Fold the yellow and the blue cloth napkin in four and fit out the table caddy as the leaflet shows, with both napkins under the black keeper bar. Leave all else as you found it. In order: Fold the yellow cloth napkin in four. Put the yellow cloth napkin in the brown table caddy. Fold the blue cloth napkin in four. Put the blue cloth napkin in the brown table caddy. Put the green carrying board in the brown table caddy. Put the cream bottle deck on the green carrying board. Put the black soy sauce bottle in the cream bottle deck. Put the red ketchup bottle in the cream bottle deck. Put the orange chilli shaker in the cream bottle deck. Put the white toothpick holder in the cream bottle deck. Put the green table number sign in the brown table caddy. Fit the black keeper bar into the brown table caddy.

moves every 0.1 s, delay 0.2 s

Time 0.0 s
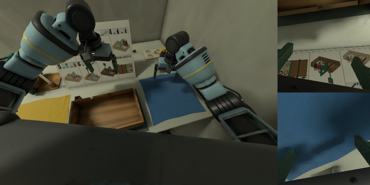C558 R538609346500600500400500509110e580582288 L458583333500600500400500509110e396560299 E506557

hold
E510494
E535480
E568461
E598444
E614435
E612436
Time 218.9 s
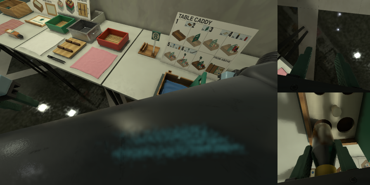C562 R601607315507596525403500525040e645531245 L403579279500600500404500473043e358543219 E485562

R500503500
R500504500
R500505500
R500505499
R500505499
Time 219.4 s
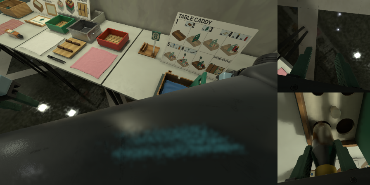C562 R600609315507597525403500525040e645531247 L403579279500600500404500473043e358543219 E485562

R499505500
R500505500
R500505500
R500505500
R500505500
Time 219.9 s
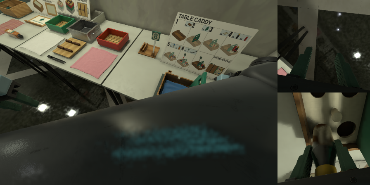C562 R600612315507597525403500525040e645531248 L403579279500600500404500473043e358543219 E485562

R500505499
R500505499
R500505500
R500505500
R500505500
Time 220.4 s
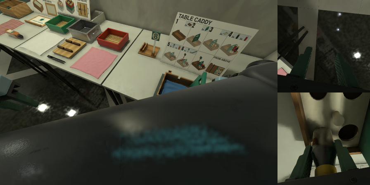C562 R600615315507596525403500525040e645532249 L403579279500600500404500473043e358543219 E485562

R500505500
R500505500
R500505500
R500499500
hold
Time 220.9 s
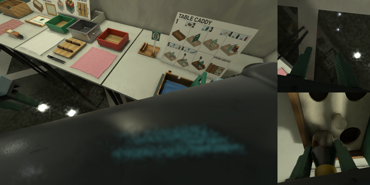C562 R600618315507596525403500525040e645532251 L403579279500600500404500473043e358543219 E485562

hold
hold
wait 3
R500500500
R500500500500500500514
hold
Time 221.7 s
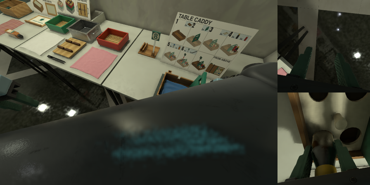C562 R600618315507597525403500525040e645532250 L403579279500600500404500473043e358543219 E485562

R500500500500500500492
hold
R500500500500500500508
R500496500
R500488500
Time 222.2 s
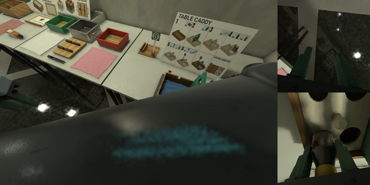C562 R600618315507597525403500525042e645532250 L403579279500600500404500473043e358543219 E485562

R500479500
R500473500
R501471500
R500470500
R500470499499499500505
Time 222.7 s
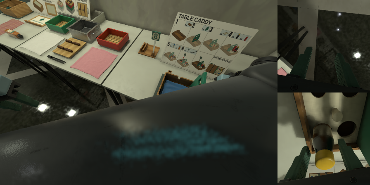C562 R600608315507596525403500525053e645530245 L403579279500600500404500473043e358543219 E485562

R499471500e500502493
R500471502496498501497
R500472505492496502500
R500474506491496502500
R499477506492496501500
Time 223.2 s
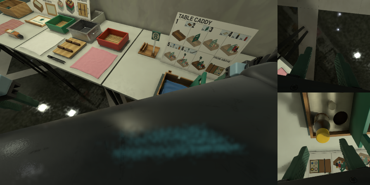C562 R600592315505598521403500523054e645530244 L403579279500600500404500473043e358543219 E485562

R499481504493497501500
R500486503495498501500
R500492502497498501500
hold
hold
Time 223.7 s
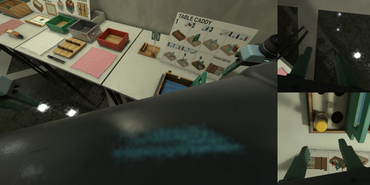C562 R600581317502600509401500517054e645531251 L403579279500600500404500473043e358543219 E485562

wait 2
R500499500 L500498500
R501491500501501500500e499481496 L500491500501500500500e502501500
R501481500502501500500e499463493 L500481500502500501500e504498500
R501476500502500500500e500458494 L500476499e506494499
R500480500e501467499 L500480499500500500500e508494499
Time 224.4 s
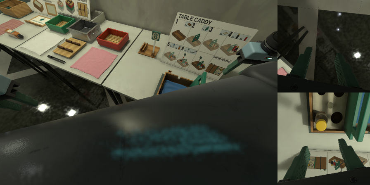C562 R600580319502600510401500517054e644526251 L403578280500600501404500473043e358545221 E485562

R500487500499500500500e501477503 L500488501e508499501
R500498501497500499500e499485506 L500499502498500499500e506507504
L500504501497500499500
L500502500
R500498500
